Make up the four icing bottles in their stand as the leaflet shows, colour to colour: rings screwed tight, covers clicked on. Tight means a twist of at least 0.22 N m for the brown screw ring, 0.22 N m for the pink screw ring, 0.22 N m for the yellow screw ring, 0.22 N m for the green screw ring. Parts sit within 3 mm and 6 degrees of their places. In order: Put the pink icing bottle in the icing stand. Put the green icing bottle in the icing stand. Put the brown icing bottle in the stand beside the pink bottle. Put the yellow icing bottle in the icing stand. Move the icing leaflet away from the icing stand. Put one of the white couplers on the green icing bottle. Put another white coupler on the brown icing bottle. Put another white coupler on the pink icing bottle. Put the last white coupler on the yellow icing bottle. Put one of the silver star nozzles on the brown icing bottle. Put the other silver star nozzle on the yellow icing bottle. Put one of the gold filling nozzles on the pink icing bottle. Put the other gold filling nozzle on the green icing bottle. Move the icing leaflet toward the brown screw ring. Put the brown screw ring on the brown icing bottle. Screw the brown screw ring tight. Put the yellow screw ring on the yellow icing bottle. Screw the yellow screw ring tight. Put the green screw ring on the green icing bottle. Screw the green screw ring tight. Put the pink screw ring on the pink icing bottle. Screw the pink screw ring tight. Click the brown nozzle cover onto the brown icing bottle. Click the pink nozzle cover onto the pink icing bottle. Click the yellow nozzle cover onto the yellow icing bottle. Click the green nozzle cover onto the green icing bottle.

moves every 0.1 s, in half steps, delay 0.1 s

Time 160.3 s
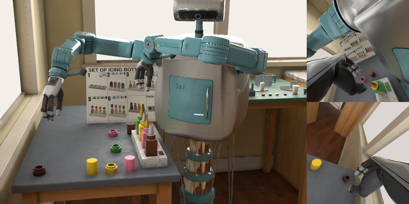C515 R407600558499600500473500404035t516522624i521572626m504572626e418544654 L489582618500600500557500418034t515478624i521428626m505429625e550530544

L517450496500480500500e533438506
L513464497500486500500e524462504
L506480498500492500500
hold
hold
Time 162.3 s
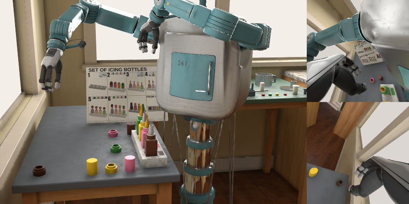C515 R407572558499600500473500404035t516522624i521572626m504572626e425506651 L492545618499600500568500427034t515478624i521428626m505429625e551516545

R500490500e503476495 Le495508504
L500498500
hold
hold
hold
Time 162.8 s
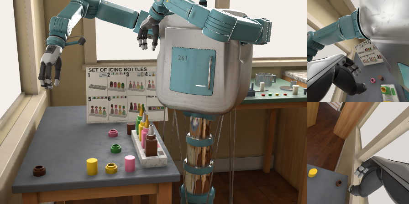C515 R407571558499600500473500404035t516522624i521572626m504572626e425503650 L492543617499600500568500427034t515478624i521428626m505429625e550517546

hold
B500500497
B500500491
B500501484
B500501477
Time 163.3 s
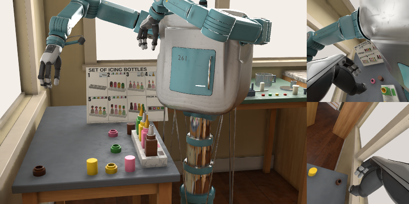C515 R404570564499600500470500405035t516522624i521572626m504572626e426503654 L491543620499600500566500425034t515478624i521428626m505429625e548517546

B500501470
B500502464
B501502458
B501502453
B500502447
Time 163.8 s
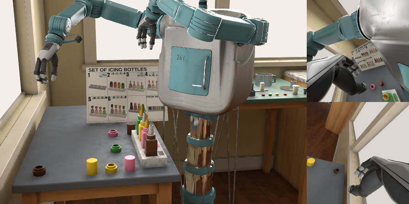C515 R396570584499600500457500410035t516522624i521572626m504572626e429503672 L490543627499600500555500416034t515478624i521428626m505429625e534517547

B500502442
B501503437
B501503433
B501503429
B501503426
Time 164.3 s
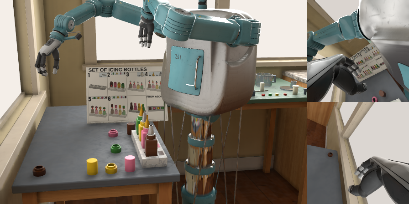C515 R387570624499600500436500424035t516522624i521572626m504572626e442503700 L489543642499600500532500405034t515478624i521428626m505429625e512517553

B500503424
B500503422
B501503420
B501504418
B501504418
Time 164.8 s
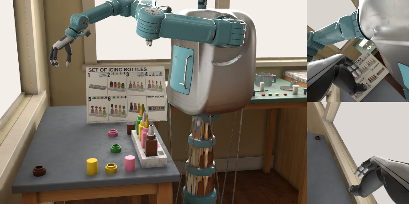C515 R393571679500600500414500450035t516522624i521572626m504572626e467503730 L495543662499600500498500400034t515478624i521428626m505429625e489517568

B501503419
B501503420
B501503421
B501503422
B500503425
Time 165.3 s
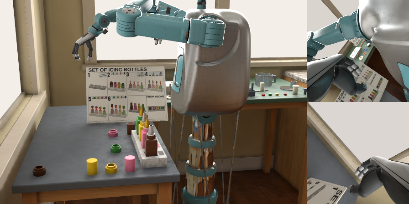C515 R410570720500600500403500476035t516522624i521572626m504572626e499503750 L504543676499600500471500404034t515478624i521428626m505429625e470517589

B500503428
B501503432
B501503436
B500503441
B500502445
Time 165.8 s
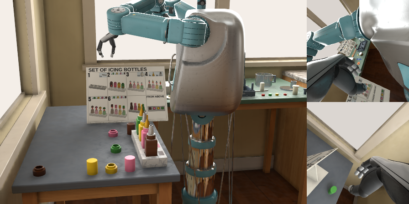C515 R437571753500600500400500502035t516522624i521572626m504572626e531503759 L516543686499600500447500415034t515478624i521428626m505429625e461517611

B501502450
B501502456
B500502463
B500501469
B500501475
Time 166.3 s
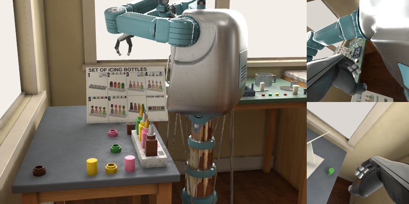C515 R457570769500600501402500518035t516522624i521572626m504572626e551503760 L524543690499600501434500425034t515478624i521428626m505429625e458517625

B500501481
B500501488
hold
hold
hold
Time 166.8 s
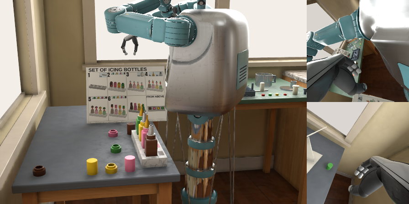C515 R463570773500600501402500522035t516522624i521572626m504572626e555503760 L526543691500600501431500428034t515478624i521428626m505429625e458517629

hold
R522502498500498500500 L482506507500494500500t500502500i500499500m500498500e491488489
R546506496500496500500 L461514516500486500500t500506500i500495500m500494500e487484477
R573508495500494500500 L440522525500478500500e481494474
R593510494500490500500 L427528534500472500500e480506472
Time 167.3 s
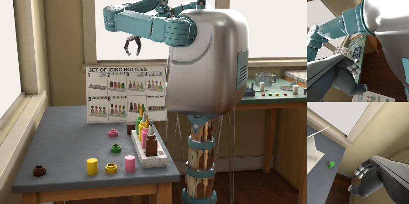C515 R472571772500600501402500519035t516522624i521572626m504572626e565503761 L519546694499600500438500421043t515482624i521424626m505424625e455515625

R605512493499490498500 L417534537500468500500
R609512492499490498500 L411536539500466500500
R609514492499488498500 L407538537500464500500
R609516492499488498500 L409536537500466500500
R609516489499490498500 L409536537500466500500
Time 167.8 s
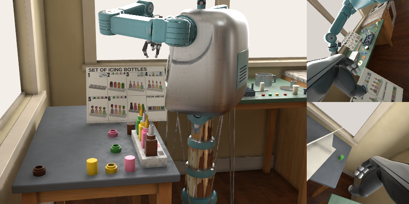C515 R500575770499600501400499509035t516522624i521572626m504572625e596519762 L495556704500600500466500406045t515483624i521423626m505423625e451520620

R609514489499490498500e594634457 L409536540501466502500
R609514492499488498500 L409536537501466502500
R609514494497488497500 L411538536501466502500e502510506
R596512492497490497500 L417540534501466502500e503510507
R582510493500492497500 L426538532501470502500e506512511
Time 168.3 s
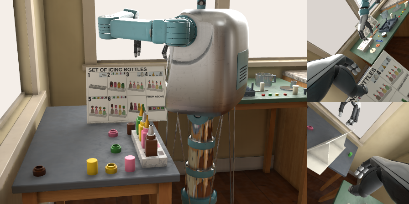C515 R528578767499600500400499499035t516522624i521572626m504572625e617551747 L471566714500600500497500400045t515483624i521423626m505423625e452525620

R563508495500494497500 L442538527500474500500
R547506498499496498500 L457538520500480500500
R527504499 L476532512501488502500
L491524505501492502500
L498514501
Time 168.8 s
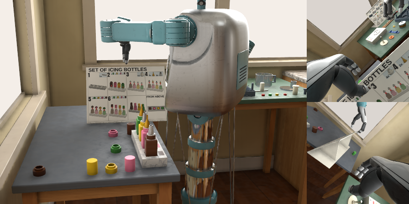C515 R539579766499600500400499496035t516522624i521572626m504572625e622557739 L461575719500600500513500401045t515483624i521423626m505423625e453529623

hold
hold
hold
L500516500
L500536500
L500546500
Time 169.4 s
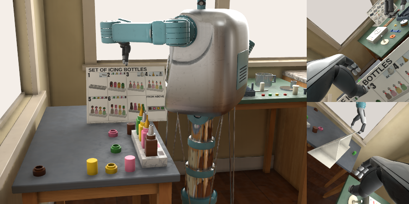C515 R539579766499600500400499496035t516522624i521572626m504572625e621557739 L461578719500600500514500401045t515483624i521423626m505423625e453531623

L500544500
L500536500
L502524499
L500512500
hold
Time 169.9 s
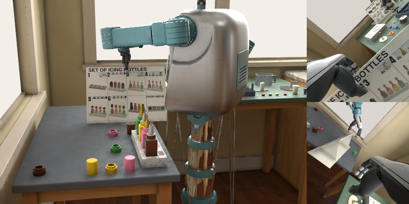C515 R539579766499600500400499496035t516522624i521572626m504572625e621557739 L461587719500600500513500401045t515483624i521423626m505423625e454536623

hold
hold
Lt501494500i500506500m500505500
L500500500500498500500
Li500506500m500505500
L500498500500500500500t500496500i500506500m500505500
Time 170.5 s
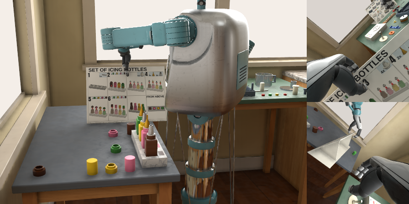C515 R539579766499600500400499496035t516522624i521572626m504572625e621557739 L461587719500600500514500401035t515478624i521429626m505428625e454536623

Lt500497500i500506500m500505500
L500500500t500497500i500506500m500505500
Lt500496500i500506500m500505500
Lt500496500i500506500m500505500
Lt500496500i500506500m500505500
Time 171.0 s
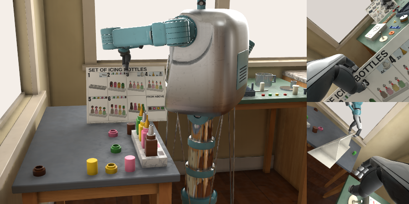C515 R539579766499600500400499496035t516522625i521572626m504572625e621557739 L461587719500600500514500401021t516473624i521438626m505436626e454536623

Lt500496500i500507500m499506500
Lt500496500i500507500m499506500
Lt499496500i500507500m500506500
L500500500500502500500t499495500i500506499m500506499
Lt499500500i500503499m500506500
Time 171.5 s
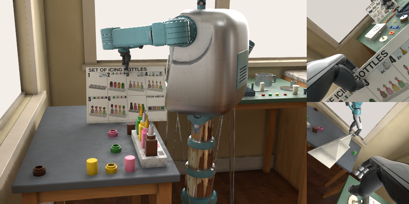C515 R539579766499600500400499496035t516522624i521572626m504572625e621557739 L461587719500600500514500401008t515469625i521446627m504445625e454536623

Lt500494498i500507497m500501499
Lt501484495i499512496m501503498
L500500497t503475490i498517493m501505496
L501494486t503472489i498519492m500506497
L504490473i496519491
